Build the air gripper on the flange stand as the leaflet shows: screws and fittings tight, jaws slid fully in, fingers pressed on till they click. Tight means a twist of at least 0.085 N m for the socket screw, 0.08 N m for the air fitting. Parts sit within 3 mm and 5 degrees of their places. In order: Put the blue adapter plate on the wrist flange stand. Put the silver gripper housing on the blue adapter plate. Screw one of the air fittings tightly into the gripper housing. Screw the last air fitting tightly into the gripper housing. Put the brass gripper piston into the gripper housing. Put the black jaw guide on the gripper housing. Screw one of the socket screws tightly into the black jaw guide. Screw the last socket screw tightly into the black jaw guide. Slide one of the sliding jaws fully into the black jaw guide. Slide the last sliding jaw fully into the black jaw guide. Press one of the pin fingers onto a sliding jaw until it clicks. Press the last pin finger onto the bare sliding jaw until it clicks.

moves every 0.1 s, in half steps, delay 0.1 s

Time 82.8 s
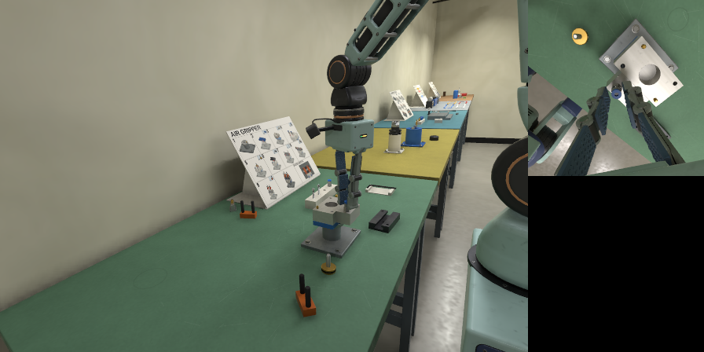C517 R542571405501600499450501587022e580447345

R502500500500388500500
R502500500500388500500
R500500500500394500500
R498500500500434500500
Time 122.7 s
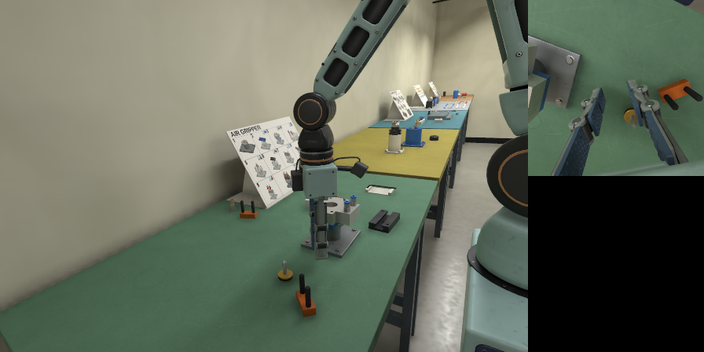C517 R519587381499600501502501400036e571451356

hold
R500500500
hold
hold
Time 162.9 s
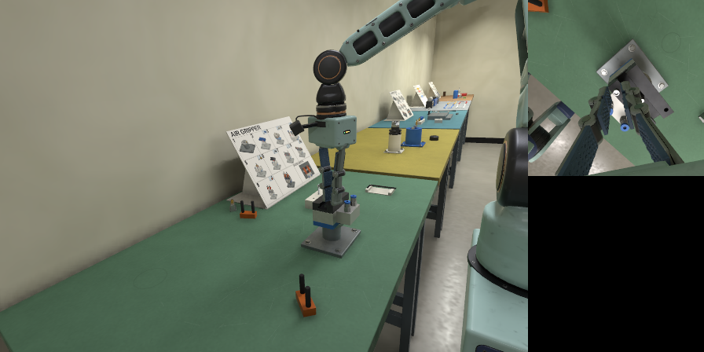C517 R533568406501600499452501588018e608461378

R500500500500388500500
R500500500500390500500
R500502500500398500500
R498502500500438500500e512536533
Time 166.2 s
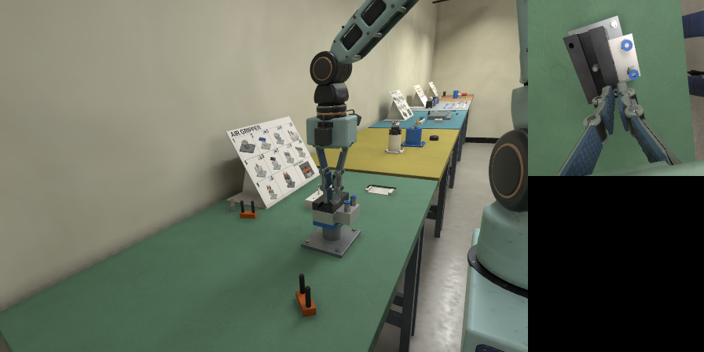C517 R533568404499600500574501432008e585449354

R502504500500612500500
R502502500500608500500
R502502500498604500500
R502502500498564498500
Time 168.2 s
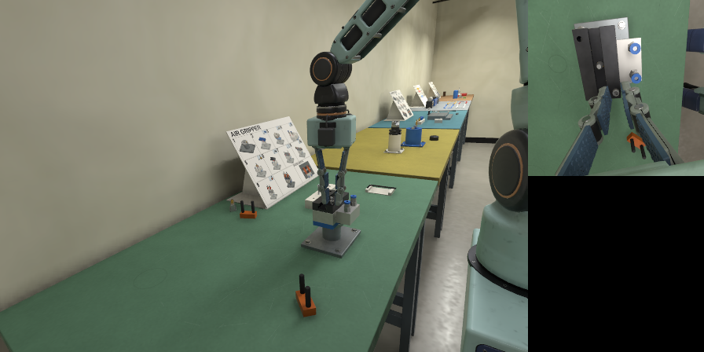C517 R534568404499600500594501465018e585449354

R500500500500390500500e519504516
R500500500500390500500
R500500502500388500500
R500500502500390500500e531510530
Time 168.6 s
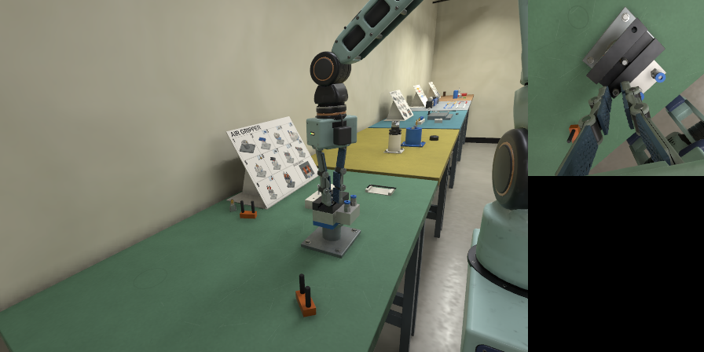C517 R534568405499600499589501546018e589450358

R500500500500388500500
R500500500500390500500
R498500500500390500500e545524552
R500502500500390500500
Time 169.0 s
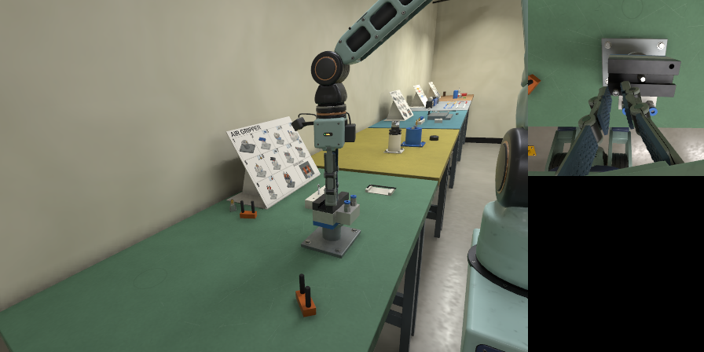C517 R534568406500600499524501597018e596452365

R502502502500390500500
R500500500500390500500
R498500500500390500500e543548561
R500500500500388500500
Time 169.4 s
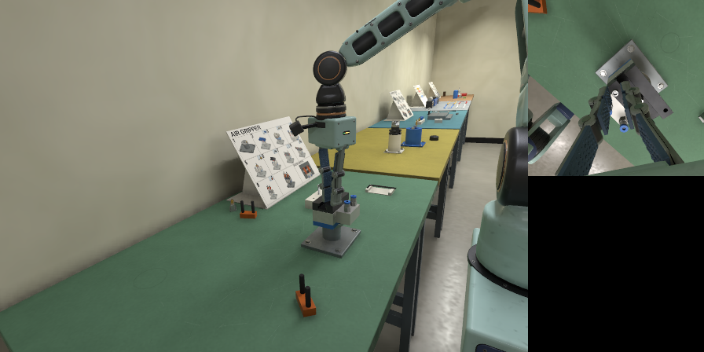C517 R533568406501600500443501582018e607460377

R500500500500390500500
R500500500500388498500
R500502500500398498500
R500502500500438500500
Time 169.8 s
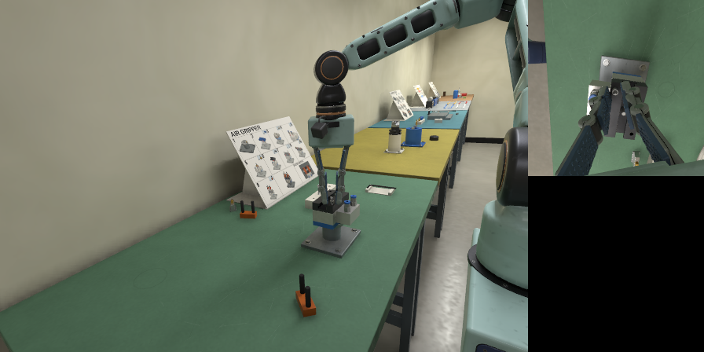C517 R532568406501600501401501512018e615471389

R500500500500478500482
hold
hold
hold
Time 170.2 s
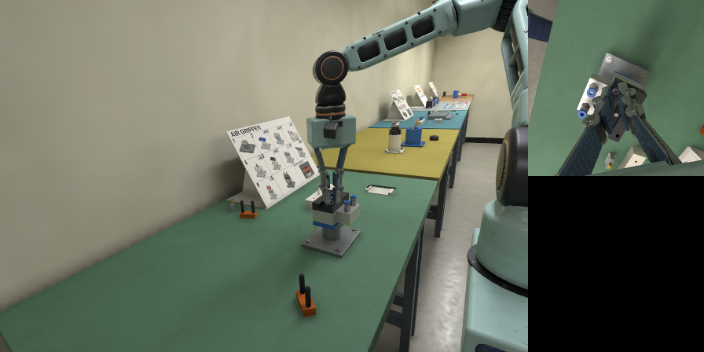C517 R532568406501600501400501493009e616475393

hold
hold
hold
hold
R500500498500548500500
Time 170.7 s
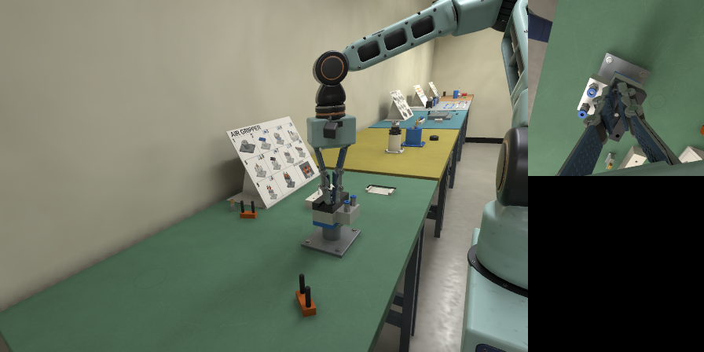C517 R532568406501600501400501494008e616475393

R500500498500594500500e481458460
R500502498500610500500
R500502498500610500500
R500502498500610500500
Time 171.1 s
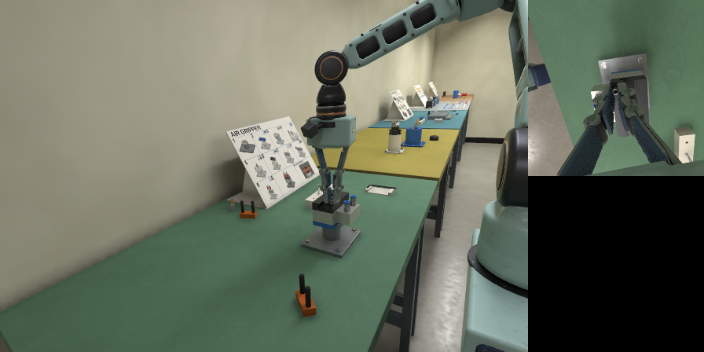C517 R533568407501600500418501557008e613468386

R500502498500610498500
R500502498500610498500
R499502496500612498500e454462444
R499502496500612500500
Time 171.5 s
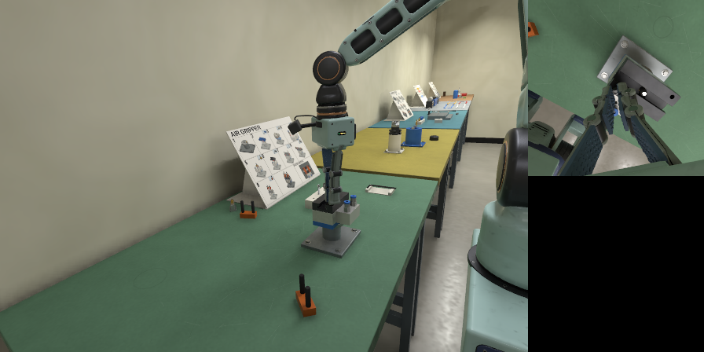C517 R534568406500600499488501599008e604457373

R498502498500610500500
R498502498500610498500
R498502498500612498500e460484466
R498502498500612500500
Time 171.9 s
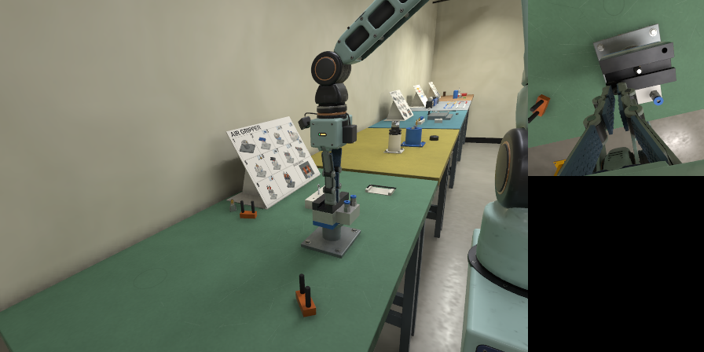C517 R534568405500600499567501575008e593451361

R498502498500610500500
R498502498500610500500
R498502500500612500500e486498487
R498502500500610500500
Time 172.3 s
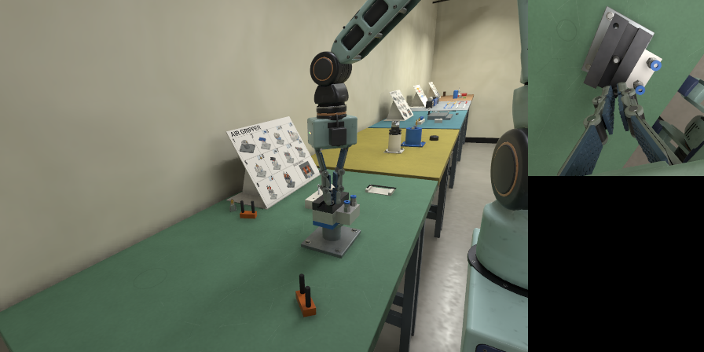C517 R534568404499600499599501510008e587449356

R500502500500610500500
R500502500500612500500
R500502498500612500500
R500504498500610500500
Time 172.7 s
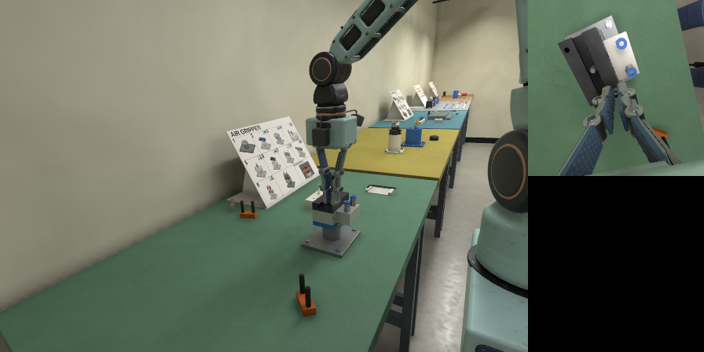C517 R533568403499600501566501425008e584449353

R500504498500610500500
R500504498500610500500e499500504
R500504498498604500500
R500504498498566500500
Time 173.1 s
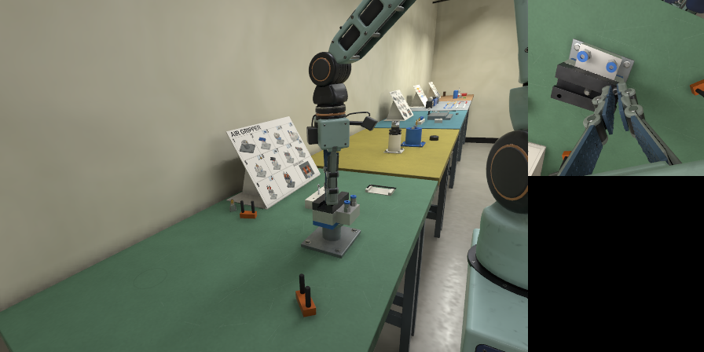C517 R532569404500600502488502401008e583448352

R500504498500522500514
R500504498500502500510
hold
R502504500
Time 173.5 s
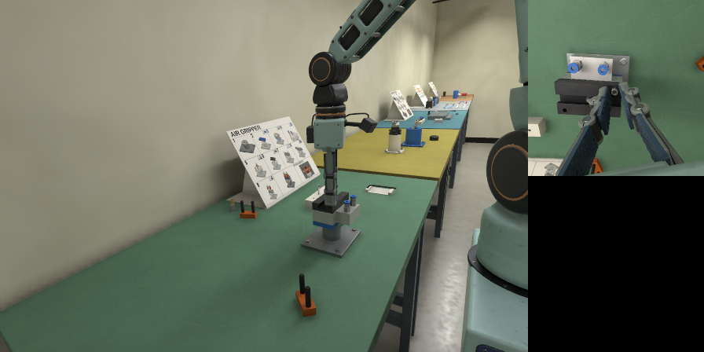C517 R531569404500600502469501405017e583448352

hold
hold
R502502500498452500500
R502502500498404500500
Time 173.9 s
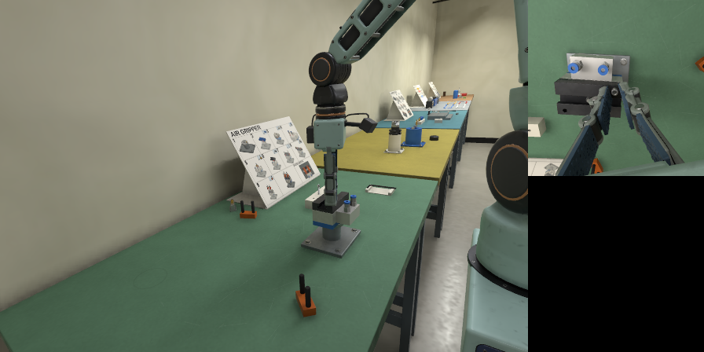C517 R532569404500600501474501403017e583448352

R500504502500388500500
R500502502500388500500
R500500500500390500500e512502511
R500500502500390500500
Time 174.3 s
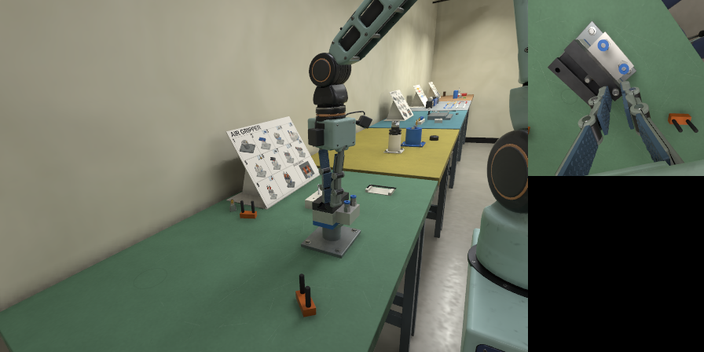C517 R533569404499600500554501416018e583449354

R502500500500388500500
R500498500500388500500
R500500500500388500500e517504516
R500500502500390500500
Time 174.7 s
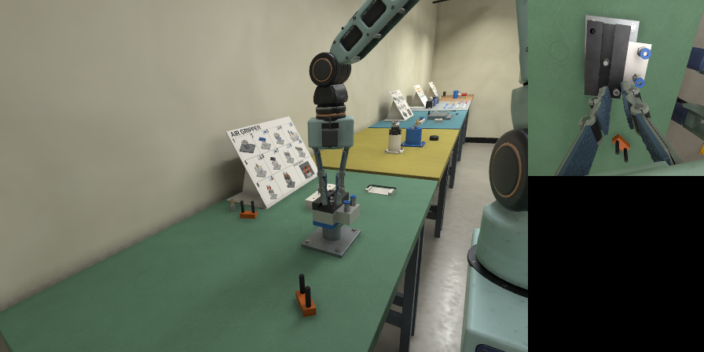C517 R534569404499600500599501485018e586449355

R502500502500390500500
R500500500500392500500e526508525
R500500500500388500500
R502500500500388500500e537516538
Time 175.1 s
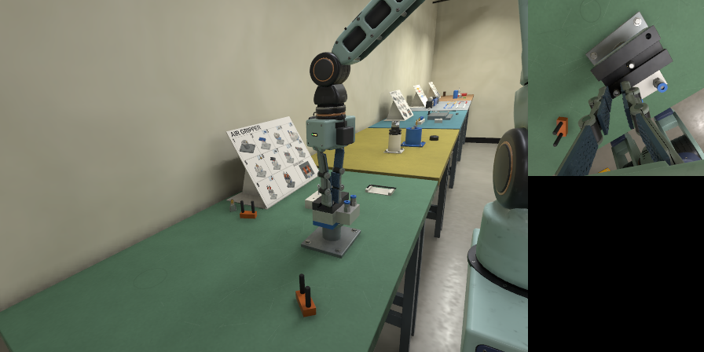C517 R534569405499600499577501563018e591450360

R500500498500388500500
R500500500500392500500
R500500500500390500500e548532554
R500500500500390500500
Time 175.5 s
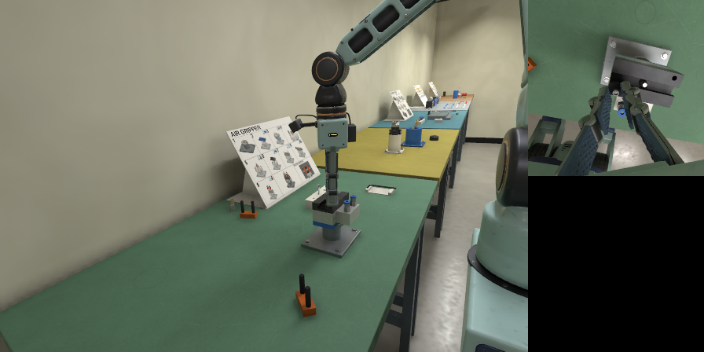C517 R534569406500600499503501600018e599454368

R502500502500388500500
R500502502500388500500
R500502500500390500500
R500500498500390500500e536554558
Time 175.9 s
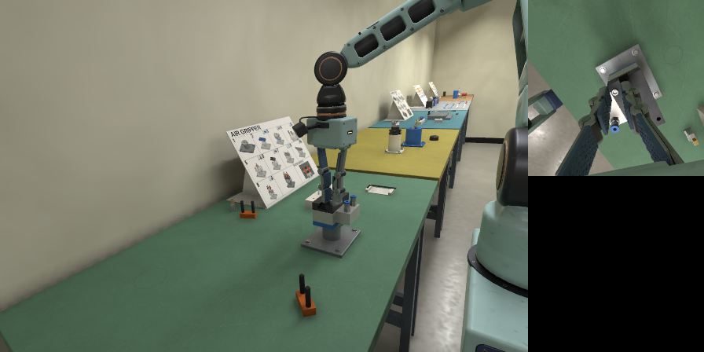C517 R533569407500600500427501568018e610463381

R500500498500390500500
R498500500500396500500
R498500500500438498500
R500500500500478498482
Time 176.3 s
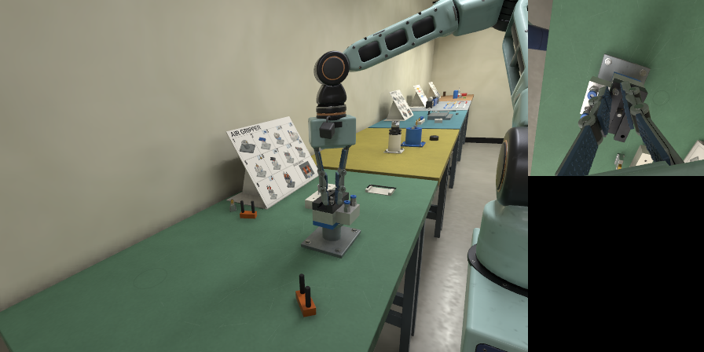C517 R532569406501600500400501498018e617475393

hold
hold
hold
hold
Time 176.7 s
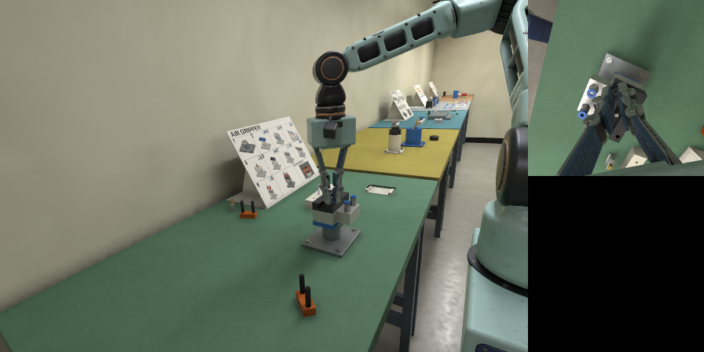C517 R532569406501600500400501494008e617476394

hold
hold
hold
R500500498500546500500
R500500498500594500500
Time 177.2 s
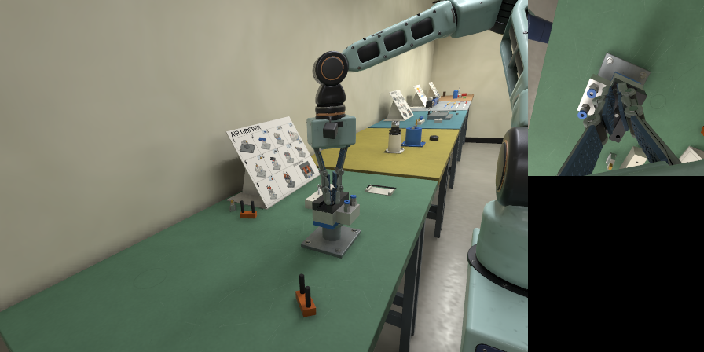C517 R532569406501600500400501494008e617476394

R500500498502610500500e475448448
R500502498502610500500
R500502498500612500500
R500502498500610500500
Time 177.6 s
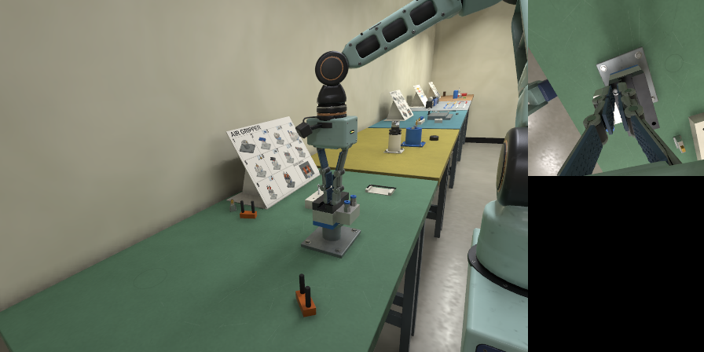C517 R533569406500600500432500573008e612465383

R500500498500608498500
R500500498500610498500
R500502498500612498500e451468448
R498502498500608500500
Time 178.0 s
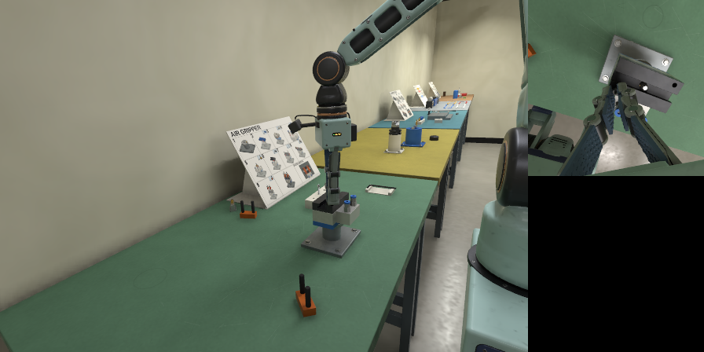C517 R534569406500600499510501600008e601455370

R498502498500610500500
R498502498500610500500
R498502498500610500500e469490471
R498502498500608500500
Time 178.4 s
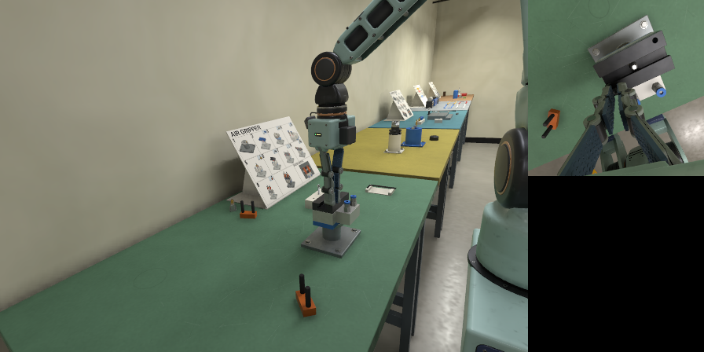C517 R534569405499600499581501558008e592450360

R498502498500610500500
R498502498500610500500
R498502498500610500500
R500500498498610500500e491498496
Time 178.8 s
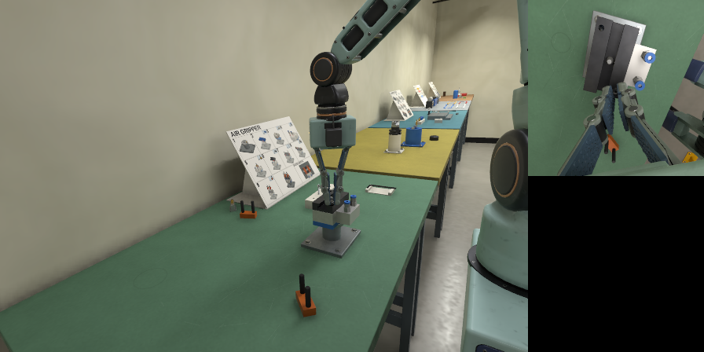C517 R534569404499600500599501489008e586449355

R500500498498610500500
R500500498500610500500
R500500498500612500500
R500502498500610500500
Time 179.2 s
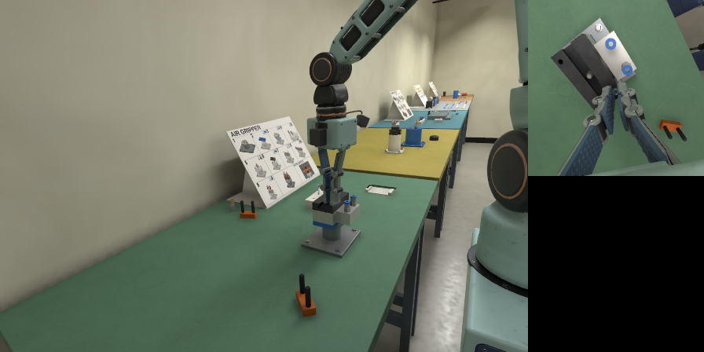C517 R533569403499600501548501412008e584448353

R500502498500610500500
R500502498498602500500
R500500498498562500500
R500500498500522500514
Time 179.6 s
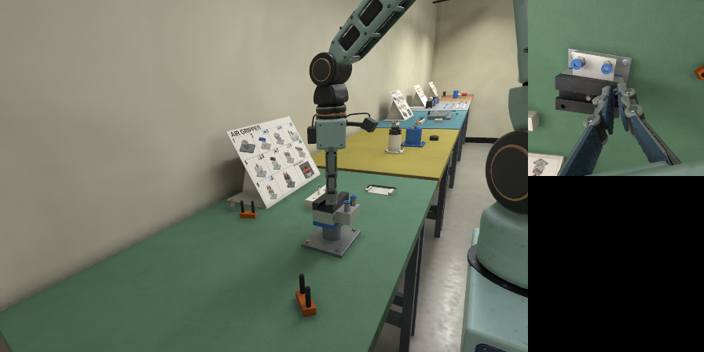C517 R532569404499600501474501404008e582448352

R500500498500504500510
hold
hold
hold
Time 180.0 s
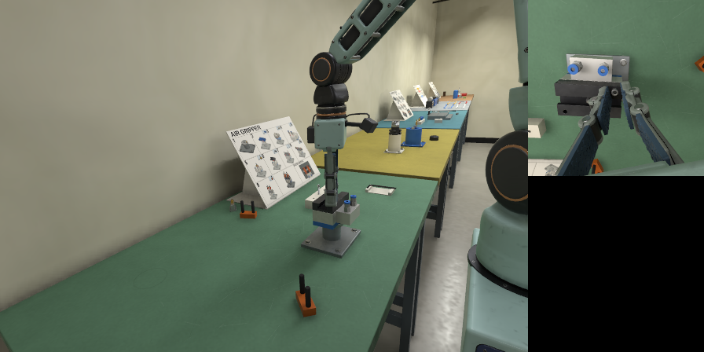C517 R532569404499600501469501405018e582448351

hold
R500500500500452500500e509502508
R500500500500404500500
R502500500500388500500
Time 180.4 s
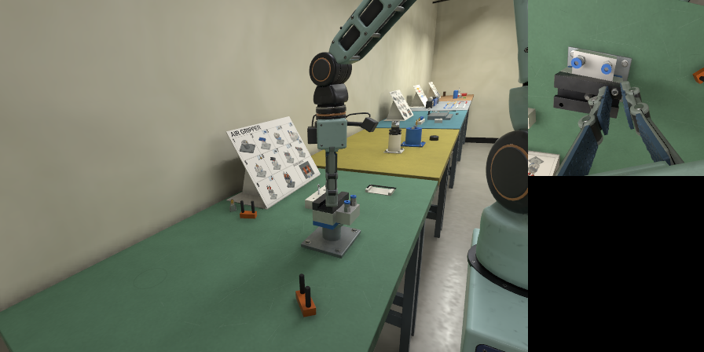C517 R532569404499600501494501400018e583448352

R500502500500390500500
R500502500500388500500
R500502500500388500500e512502513
R500500500500390500500
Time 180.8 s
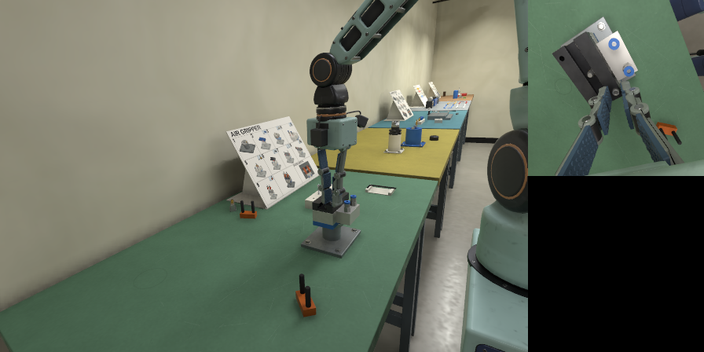C517 R533569404499600500571501430018e584449353

R500500502500390500500
R498500500500388500500e517504516
R500500500500388500500
R502500500500388500500
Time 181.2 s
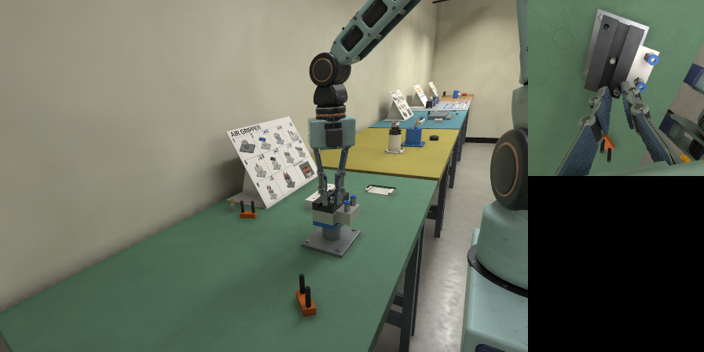C517 R534569404499600499600501505018e587449356

R502500500500388500500e528508524
R502500500500390500500
R502500502500388500500e539516540
R500500502500388500500
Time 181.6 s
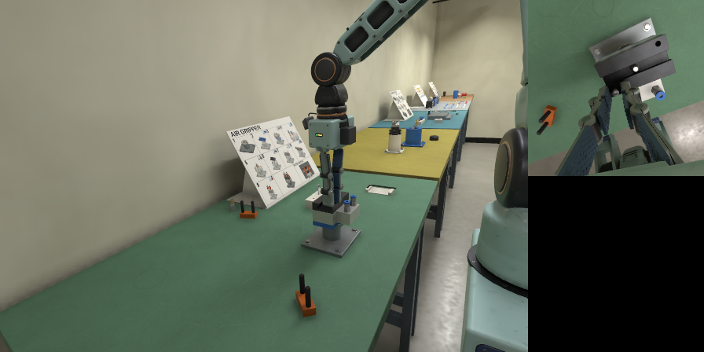C517 R534569405500600499562501579018e593451361

R500500500500390500500
R500500498500390500500e547530552
R500500500500388500500
R500500502500390500500
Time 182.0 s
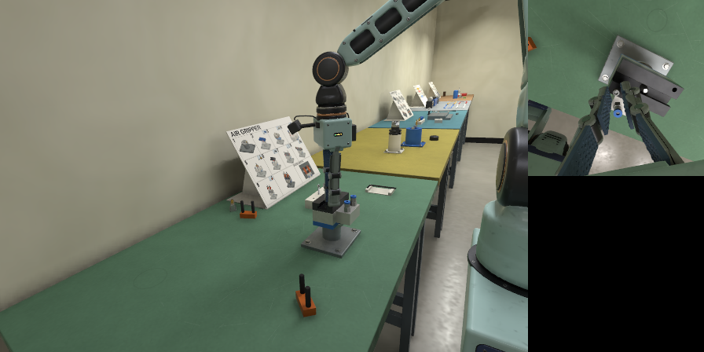C517 R534569406500600499482501598018e603456372

R498500500500390500500
R500500498500392500500e539552559
R500500500500390500500
R500502502500390500500
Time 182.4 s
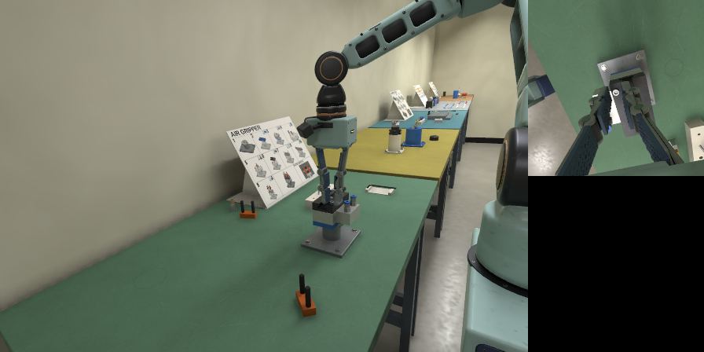C517 R533569406501600500414501551018e612466384

R500502500500398500500
R500500500500436500500
R500500500500478500482
hold
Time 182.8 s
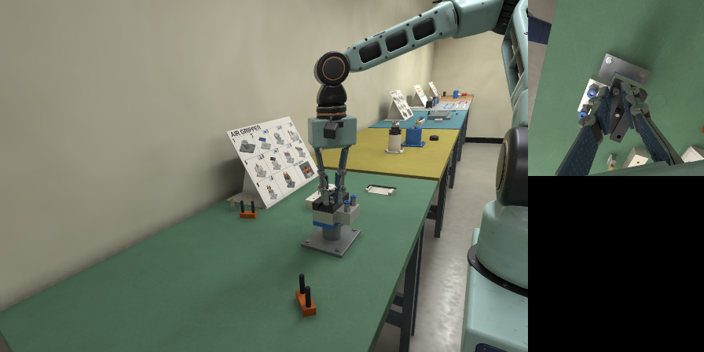C517 R532569406500600500400500494018e617476394

hold
hold
hold
hold
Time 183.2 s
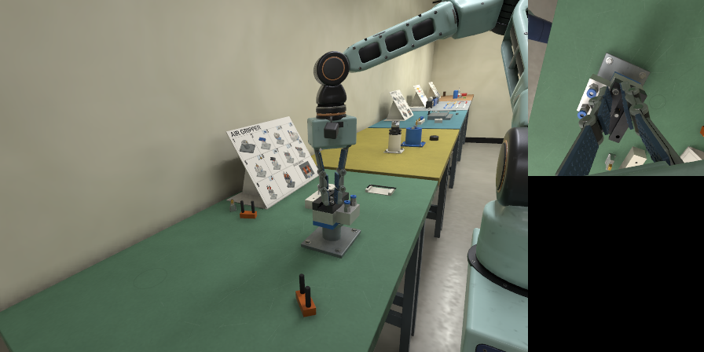C517 R532569406501600500400501494013e617476394

hold
hold
hold
hold
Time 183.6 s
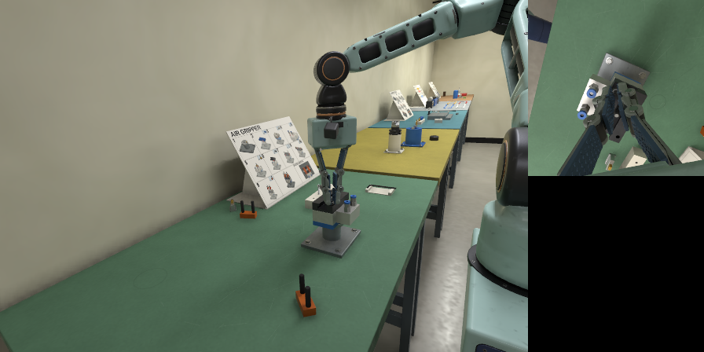C517 R532569406500600500400500494008e617476394

R502500500500548498500
R502500500500594498500
R502500498500610500500e475448450
R502500498500610500500
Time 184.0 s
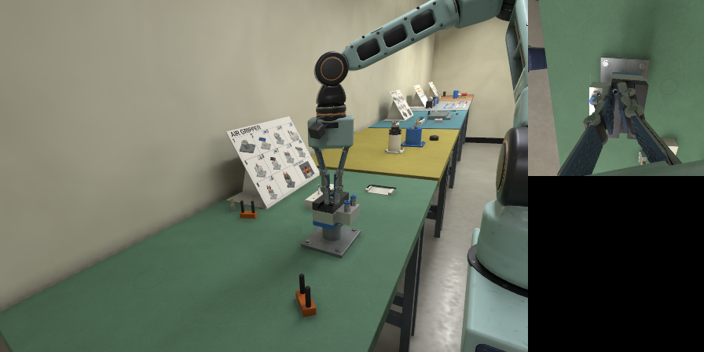C517 R532569406501600500408501538008e615471389

R502500498500612498500
R500500498500612498500
R500500498500610498500
R498500498500610498500e452462444
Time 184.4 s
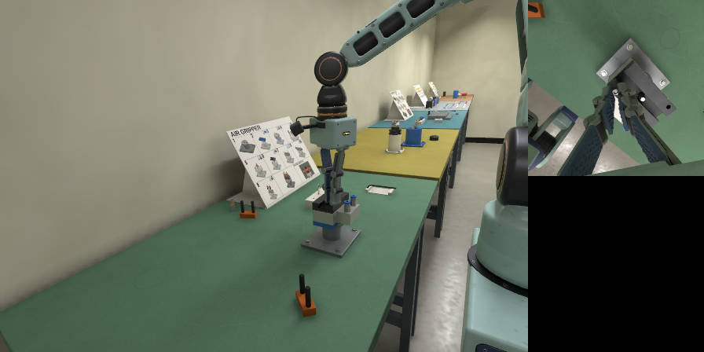C517 R534569406500600499468501595008e607460377

R498500498500610498500
R498500498500610500500
R498500498500610500500e456478455
R500500500500610498500
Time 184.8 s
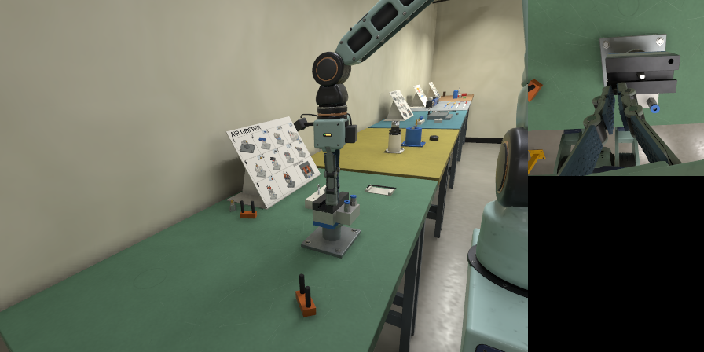C517 R535569405499600499550501587008e597452365

R498500500500610498500
R498502500500612500500e472492474
R500500498500612500500
R500500498500610500500
